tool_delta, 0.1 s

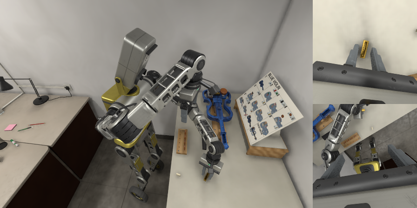R 95 436 448, 0 100 0, -47 0 -88, 110. L 207 898 383, -15 97 -21, -80 1 60, 30. Base. Camera 931, -6 66 75, 100 9 0

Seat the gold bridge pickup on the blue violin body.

R500500500 L498500509500500500500 B500500500
